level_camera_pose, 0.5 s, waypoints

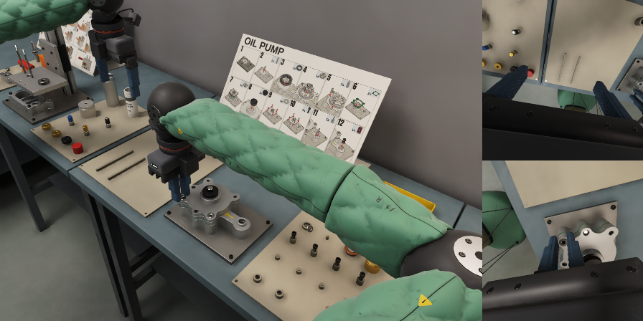R -114 539 584, 0 100 0, 64 0 77, 15. L -282 405 818, -1 100 0, 77 0 -64, 110. Base. Camera 1388, 2 61 79, 100 -3 0
R471635396500600500564500577015 L430601455499600500577500436110 B500500500

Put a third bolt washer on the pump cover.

R472633396500600500564500577022
